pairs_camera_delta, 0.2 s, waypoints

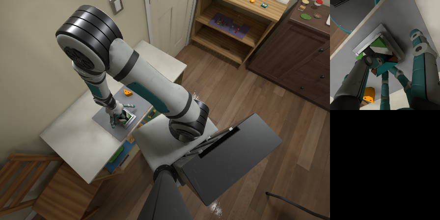R -299 28 883, 2 36 93, -77 -59 24, 20, tips 0 -18 147, 89 -29 145, 10 14 146, -11 15 146, -96 -31 142. Camera 895, 0 -36 -93

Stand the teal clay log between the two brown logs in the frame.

position x=+0 y=+2 z=+6 grip=-15 thumb thumb_x=+0 thumb_y=+10 thumb_z=-6 index index_x=+0 index_y=+0 index_z=+0 middle middle_x=-2 middle_y=-8 middle_z=-4 ring ring_x=+1 ring_y=-8 ring_z=-3 little little_x=+0 little_y=+0 little_z=+0
